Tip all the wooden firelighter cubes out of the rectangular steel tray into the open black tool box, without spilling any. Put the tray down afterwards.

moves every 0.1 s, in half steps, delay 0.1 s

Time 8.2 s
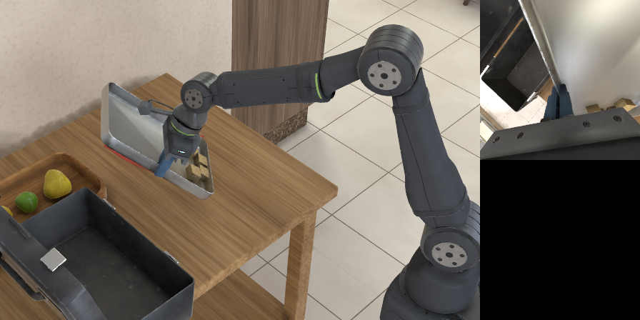C542 R455801570458590494488501599003

R473474462500482513500
R464466446498478519500
R456462435497474521500
R456464435496472524500
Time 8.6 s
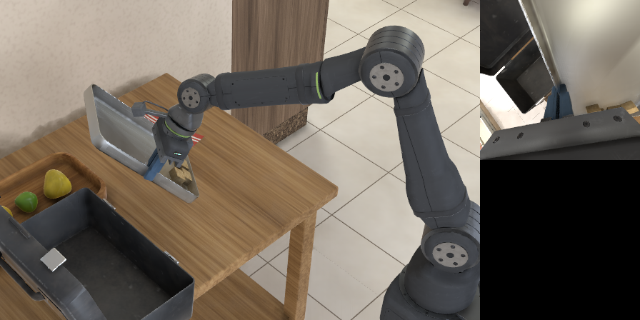C542 R449796561450585486474500597003

R455468433494472525500
R457474432491474524500
R458484434489474523500
R459490437490474525500
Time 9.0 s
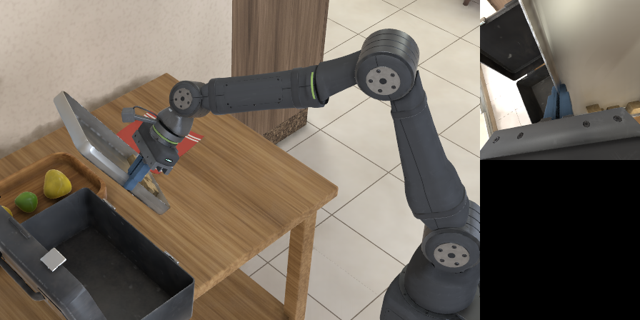C542 R440790547441575470455500589003

R463502440488474526500
R468512447483474526500
R474520455482478526500
R480524463482480526500
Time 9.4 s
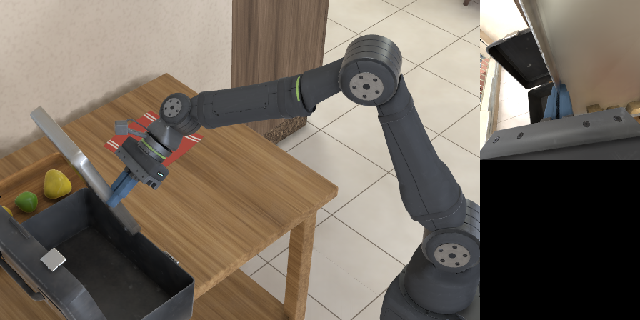C542 R432791535437559450438500579003

R492526473479482525500
R499530483475484527500
R508526494475488527500
R514526502475490527500
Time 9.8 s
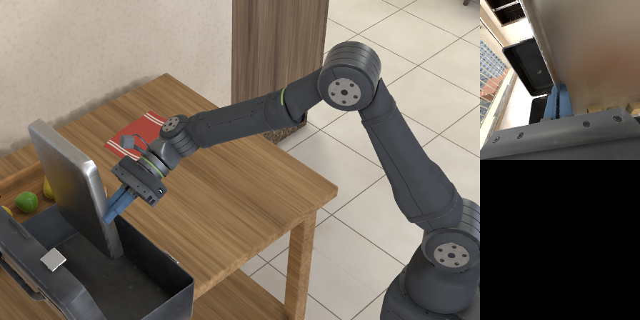C542 R430796530435541436430500571003

R521520512473492528500
R525516515473494526500
R528516522473494526500
R530514521473494526500
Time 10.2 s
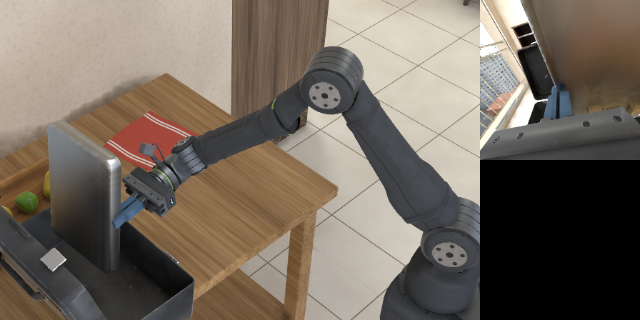C542 R434800531434515427426500567003

R532512525471496527500
R533510524473496526500
R533510527474498524500
R528506522478498519500
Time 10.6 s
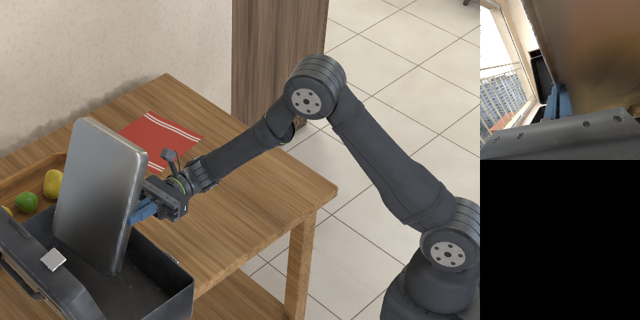C542 R442803537436484425424500565003

R520504515485498516500
R511502510492498511500
R504500505496498506500
hold
